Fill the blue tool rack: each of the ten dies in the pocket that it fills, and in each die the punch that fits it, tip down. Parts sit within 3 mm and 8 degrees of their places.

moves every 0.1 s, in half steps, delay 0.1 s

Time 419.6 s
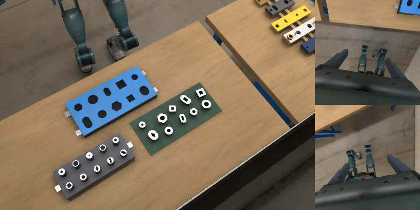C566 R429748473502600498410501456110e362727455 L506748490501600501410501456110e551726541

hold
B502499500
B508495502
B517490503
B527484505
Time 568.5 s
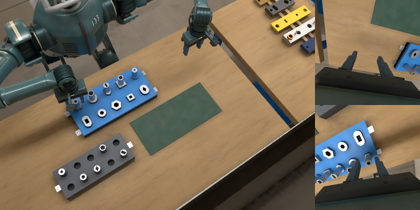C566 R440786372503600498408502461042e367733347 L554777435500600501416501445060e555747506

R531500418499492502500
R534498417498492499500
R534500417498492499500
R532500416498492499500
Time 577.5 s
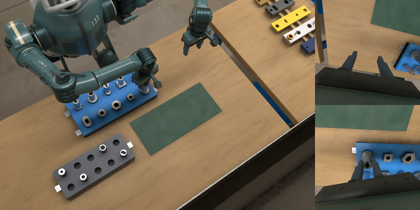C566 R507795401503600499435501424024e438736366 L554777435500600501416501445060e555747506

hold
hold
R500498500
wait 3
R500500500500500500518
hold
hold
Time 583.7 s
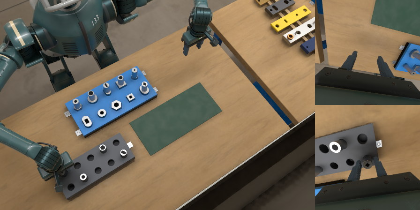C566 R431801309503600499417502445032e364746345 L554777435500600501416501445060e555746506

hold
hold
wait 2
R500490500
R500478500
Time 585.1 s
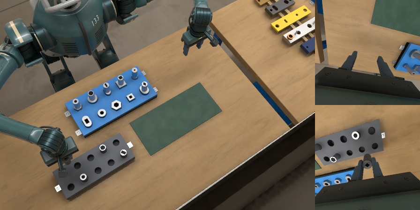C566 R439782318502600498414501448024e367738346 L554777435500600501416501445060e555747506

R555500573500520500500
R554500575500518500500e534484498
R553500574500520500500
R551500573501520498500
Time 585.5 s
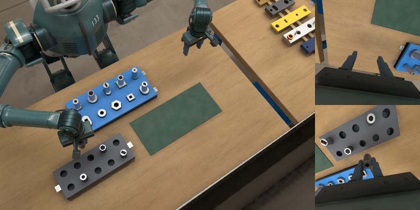C566 R450782334502600498408501461024e374736345 L554777435500600501416501445060e555747506

R554498572501520498500
R554498572500520500500
R554498572500520500500
R554498572500520500500e557480508
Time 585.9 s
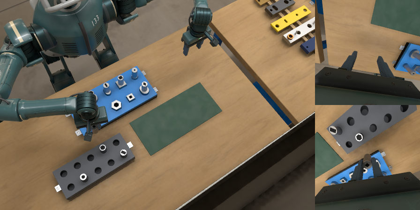C566 R462782349502600497403501475024e384733345 L554777435500600501416501445060e555747506

R554498572501520498500
R555498573501520498500
R554500572500520500500
R555500570500520500500
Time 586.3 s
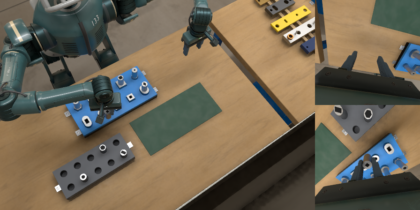C566 R473782364501600497401501490024e396730347 L554777435500600501416501445060e555747506

R555500570500520500500e567482526
R554500572501520498500
R552500571500518500500
R549502569500514500500
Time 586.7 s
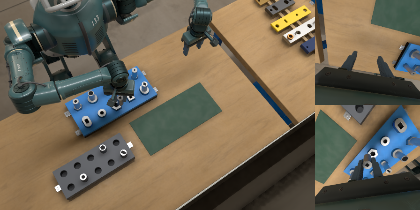C566 R484782379501600497400501504024e411726352 L554777435500600501416501445060e555747506

R540516556
R527532539
R514536519501500498500
R504526505
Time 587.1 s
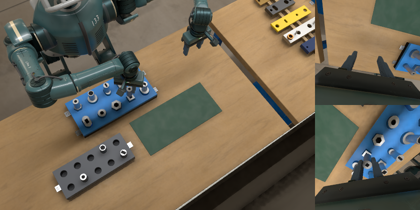C566 R492788389501600497400501509024e423728358 L554777435500600501416501445060e555747506

R500512500
hold
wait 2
R500500500
R502502501
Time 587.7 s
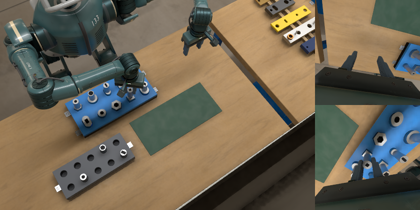C566 R492790389501600497400501509024e423729357 L554777435500600501416501445060e555747506

R502504501
R502504501
hold
R499502502
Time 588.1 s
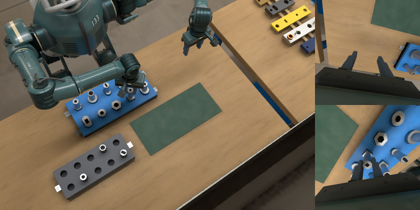C566 R492791390501600497400501509024e424729357 L554777435500600501416501445060e555747506

R499504502
R500504500
R500506500
R500506500
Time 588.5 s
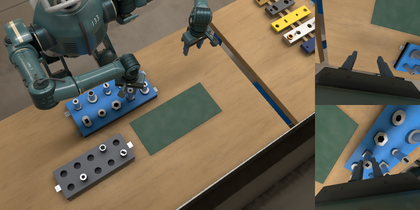C566 R492792390501600497400501509024e424730357 L554777435500600501416501445060e555747506

R500506500
R500506500
R500508500
R500508500
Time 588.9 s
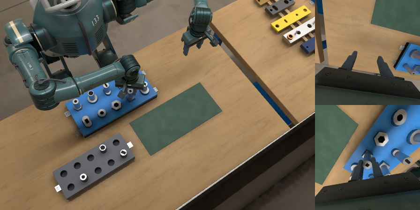C566 R492793390501600497400501509024e424730357 L554777435500600501416501445060e555747506

R500506500
R500506500
R500506500
hold
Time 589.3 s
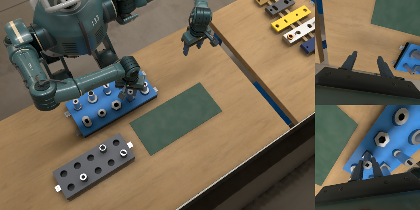C566 R492795390501600497400501509024e424731357 L554777435500600501416501445060e555747506

hold
R500502500500500500518
hold
hold
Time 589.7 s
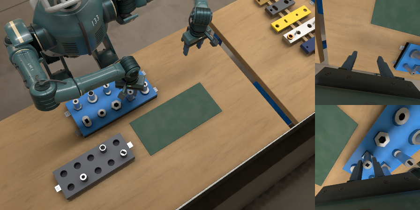C566 R492795390501600497400502509033e424731357 L554777435500600501416501445060e555747506

hold
R500496500
R500486500e500486504
R499470497
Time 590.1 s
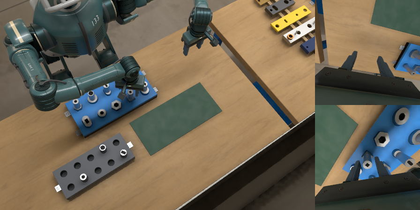C566 R492795390501600497400501509042e424731357 L554777435500600501416501445060e555747506

R497452493
R489454472500494500500
R477472443500484500500
R467492422500476500500
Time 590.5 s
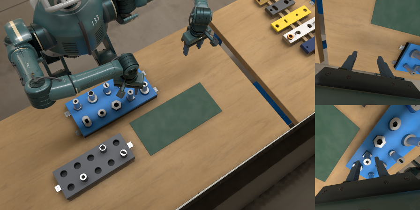C566 R491786386501600497400502506042e422727357 L554777435500600501416501445060e555747506

R463498417500472500500
R464500418500470500500
R465500416499470502500
R465500416499470502500
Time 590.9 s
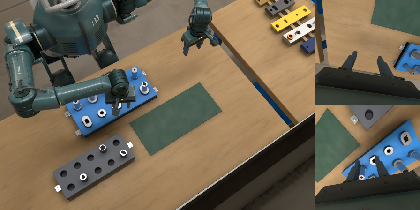C566 R483786369502600498401502485042e410730350 L554777435500600501416501445060e555747506

R466500416500470500500
R466500416500470500500
R464502418500470500500e459508490
R464502418499470502500
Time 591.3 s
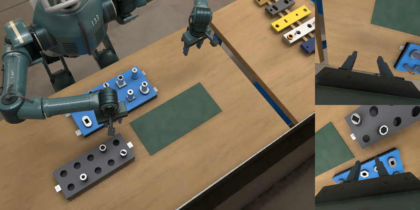C566 R476786351502600499407502464042e400734346 L554777435500600501416501445060e555747506

R464500415499468502500
R469510426500474500500
R478530446498484499500
R487540468
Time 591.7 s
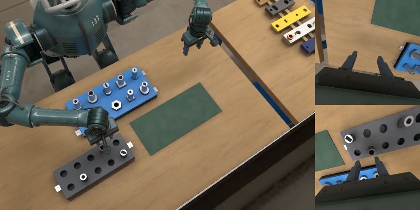C566 R469787336503600499416502446042e393736345 L554777435500600501416501445060e555747506

R495532485500498500500
R499520494
hold
R500502500
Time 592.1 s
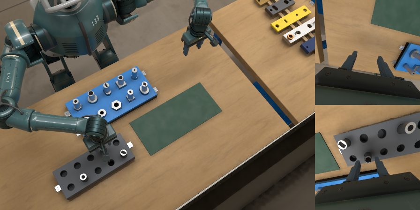C566 R468793332503600499417502445042e392740344 L554777435500600501416501445060e555747506

hold
hold
R497506501
R496514500
R496526500
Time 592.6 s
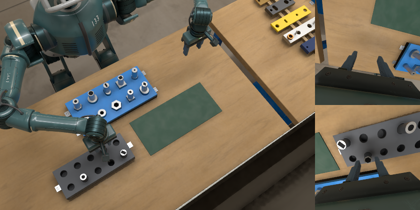C566 R468795332503600499417502445042e391740344 L554777435500600501416501445060e555747506

R497534501
R499530502
R500520500
hold
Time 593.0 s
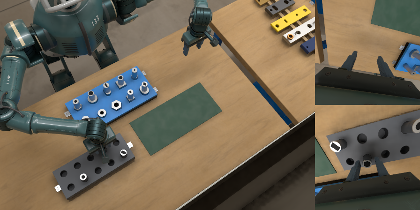C566 R467800333503600499417502445042e391743343 L554777435500600501416501445060e555747506

R500502500
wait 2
R500500500499500502460
R500500500499500502460
R500500500500500500460
